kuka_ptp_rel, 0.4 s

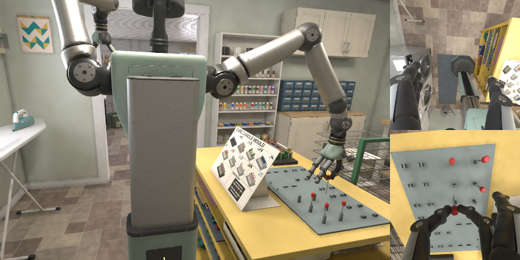R joints 18 127 -115 100 3 25 -14, -55 -721 1000, 1 1 -100, -2 100 1, 8, tips 0 -15 144, 23 78 145, 0 11 146, -23 82 144. L joints 160 18 -145 86 -83 64 -142, 498 222 1439, 0 0 -100, 0 -100 0, 126, tips 0 76 145, 23 -74 147, 0 -74 147, -23 -74 147. Torso joints 864. Base. Camera -799 45 1432, 94 -22 -26, -22 -97 3

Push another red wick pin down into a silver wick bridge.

R: PTP_REL {A1 0.07, A2 0.24, A3 -0.08, A4 0.29, A5 -0.06, A6 -0.44, A7 0.31}
R: GRIP(0.0)
L: PTP_REL {A1 0.25, A2 0.24, A3 0.11, A4 0.35, A5 -0.04, A6 -0.10, A7 0.13}
SET_base({forward 71.2, left -1.8, turn_left 0.14})
